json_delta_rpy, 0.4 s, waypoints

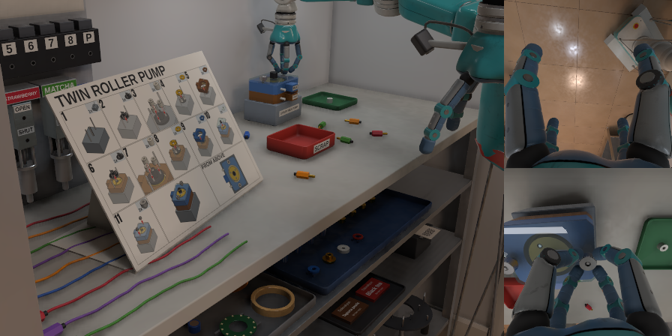R 401 -735 136, -1 0 -100, -99 11 0, 21, tips 0 -17 123, 17 0 123, 0 18 123, -17 0 123. L 418 280 266, 0 0 -100, 0 -100 0, 126, tips 0 73 123, 73 0 123, 0 -73 123, -73 0 123. Base. Camera 808 845 484, -18 -91 -37, -98 19 1

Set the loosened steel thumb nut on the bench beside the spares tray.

{"right": {"position": {"x": 0.7, "y": -0.4, "z": -0.5}, "rotation": {"roll": -0.1, "pitch": 0.1, "yaw": -4.0}, "grip": 0.00, "thumb": {"thumb_x": 0.0, "thumb_y": 14.7, "thumb_z": -8.1}, "index": {"index_x": -20.1, "index_y": 0.0, "index_z": -12.0}, "middle": {"middle_x": 0.0, "middle_y": -20.0, "middle_z": -11.1}, "ring": {"ring_x": 19.8, "ring_y": 0.0, "ring_z": -11.1}}, "left": {"position": {"x": 0.4, "y": -0.2, "z": -0.1}, "rotation": {"roll": 0.0, "pitch": 0.1, "yaw": 0.0}}}
